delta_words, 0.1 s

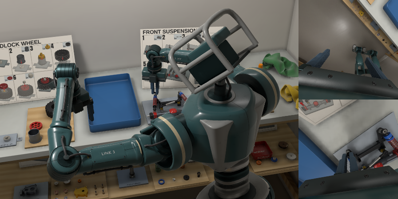R -12 1140 1669, 0 100 0, 98 0 -22, 9. L -284 905 1139, 0 100 0, 79 0 62, 110. Base. Camera 1213, -2 58 81, 100 3 0

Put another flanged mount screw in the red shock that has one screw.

R near 1 tipaway 0 close 9 L up 1 B500500500
